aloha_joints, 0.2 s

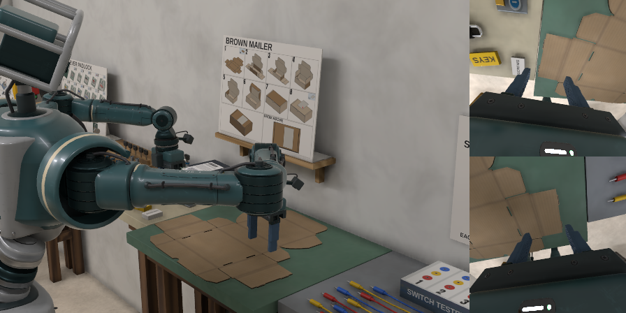R joints 89 48 -95 99 91 -81 54, 476 -214 100, 0 7 -100, -7 -100 -7, 67. L joints 88 45 -94 90 92 -82 42, 505 221 99, -1 -7 -100, -6 -100 7, 67. Torso joints 371. Base. Camera -481 -1338 768, 59 75 -30, 78 -62 -2
[1.538, 0.785, -1.649, 1.576, 1.602, -1.426, 0.725, 0.61, 1.552, 0.840, -1.665, 1.724, 1.585, -1.413, 0.946, 0.61, 0.371, 0.000, 0.000, 0.000]

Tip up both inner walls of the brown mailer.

[1.465, 0.756, -1.663, 1.522, 1.555, -1.357, 0.703, 0.61, 1.477, 0.816, -1.684, 1.670, 1.529, -1.342, 0.922, 0.61, 0.371, 0.000, 0.000, 0.000]
